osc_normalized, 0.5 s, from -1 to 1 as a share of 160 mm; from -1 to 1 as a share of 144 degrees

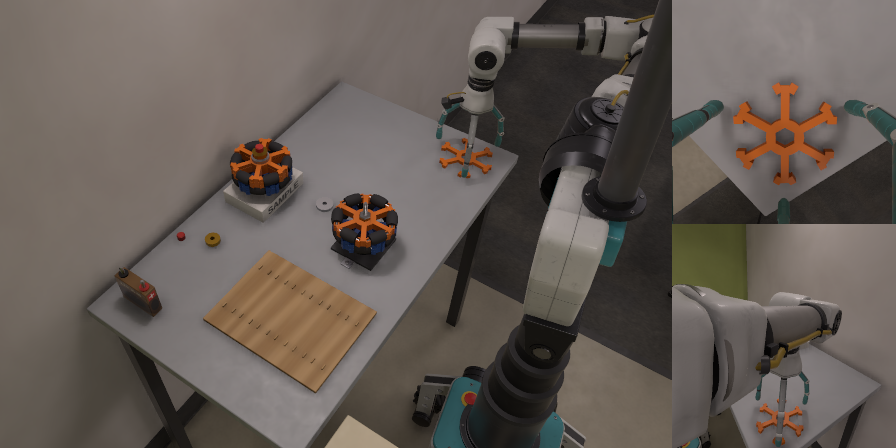R 299 -478 833, -1 0 -100, 22 -97 0, 157, tips 0 -85 200, 74 42 200, -74 42 200. Base. Camera 102 744 1931, 27 -59 -76, -91 -42 0

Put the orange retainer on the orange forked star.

[-0.002, -0.002, -0.075, 0.000, 0.000, 0.000, -0.64, 0.000, 0.038, -0.003, -0.037, -0.018, -0.003, 0.034, -0.020, -0.003, 0.000, 0.000, 0.000]
